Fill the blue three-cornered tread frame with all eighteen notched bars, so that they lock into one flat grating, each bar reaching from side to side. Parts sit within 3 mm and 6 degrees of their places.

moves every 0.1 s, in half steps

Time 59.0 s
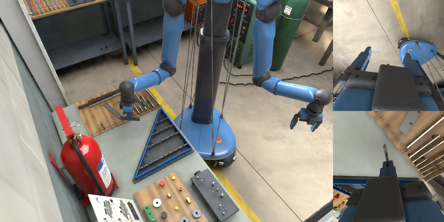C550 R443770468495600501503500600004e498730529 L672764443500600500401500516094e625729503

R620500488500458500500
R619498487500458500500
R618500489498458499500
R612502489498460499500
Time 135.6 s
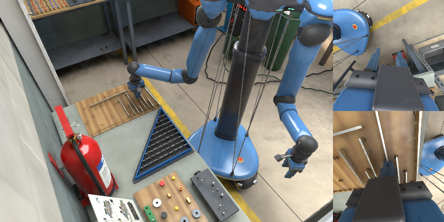C550 R449782522500600500586500551003e528729511 L637772386500600500491500400046e645730464

R501458498
R501466498
R500480500
R500492500
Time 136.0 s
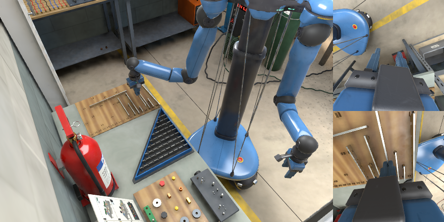C550 R449775521500600500586500551003e527729511 L637772386500600500491500400046e645730464

hold
hold
R506492493
R515488484
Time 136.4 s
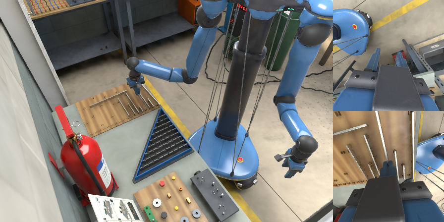C550 R450774520500600500586500551003e527729511 L637772386500600500491500400046e645730464

R533486460 L502500501
R551486434502500501500
R565492413
R575496403
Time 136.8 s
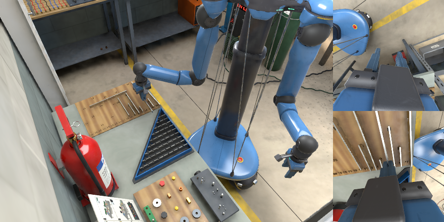C550 R461772505500600501586500551003e538731509 L637772386500600500491500400046e645730464

R578498400
R578498398500500500500
R578500398
R578502400
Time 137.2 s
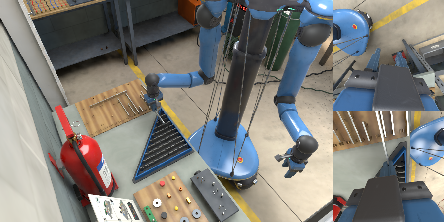C550 R476772485499600502586500551003e550731511 L637772386500600500491500400046e645730464

R578502398
R578500398500500500500
R578500398
R575500401
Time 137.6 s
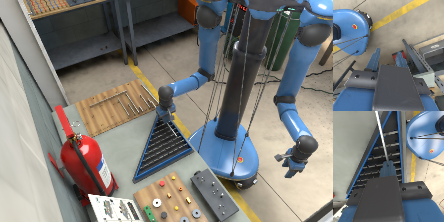C550 R496772460499600503586500551003e551730516 L637772386500600500491500400046e645730464

R565502413
R552506432
R531508459
R513510483
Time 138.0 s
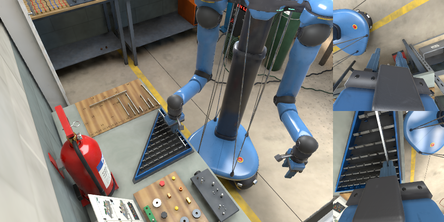C550 R505774448499600502586500551003e547731514 L637772386500600500491500400046e645730464

R504508495500500500500
R500506500
hold
R500500500
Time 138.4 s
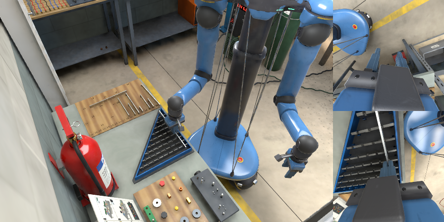C550 R505775448499600502586500551003e547731514 L637772386500600500491500400046e645730464

hold
hold
R499504502
R499510504502500501500
R499512502
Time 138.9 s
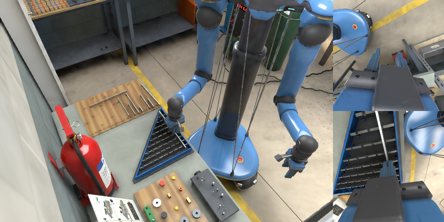C550 R505776448499600503586499551003e547731514 L637772386500600500491500400046e645730464

R501512498
R503508497
R506504495
R506502495
